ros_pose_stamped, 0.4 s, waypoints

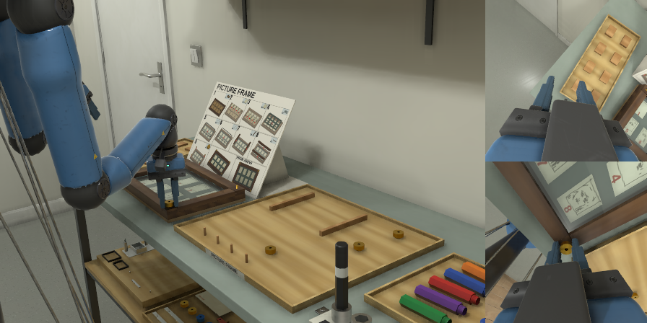R 382 -16 905, 0 2 -100, 93 -37 -1, 24. L 393 576 1034, 49 29 -82, 51 -86 0, 46. Base. Camera -209 -1311 1470, 51 80 -31, 83 -55 -5
right_pose: {position: {x: 0.3820, y: -0.0161, z: 0.9047}, orientation: {x: -0.829, y: -0.559, z: -0.005, w: 0.007}}
right_gripper: {position: 0.0242}
left_pose: {position: {x: 0.3930, y: 0.5759, z: 1.0341}, orientation: {x: -0.921, y: -0.251, z: -0.287, w: 0.079}}
left_gripper: {position: 0.0462}
base: {forward: 0.0000, left: 0.0000, turn_left: 0.000}

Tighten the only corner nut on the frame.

right_pose: {position: {x: 0.3820, y: -0.0160, z: 0.9045}, orientation: {x: -0.831, y: -0.556, z: -0.006, w: 0.006}}
right_gripper: {position: 0.0179}
left_pose: {position: {x: 0.3931, y: 0.5759, z: 1.0341}, orientation: {x: -0.921, y: -0.251, z: -0.287, w: 0.080}}
base: {forward: 0.0000, left: 0.0001, turn_left: 0.000}
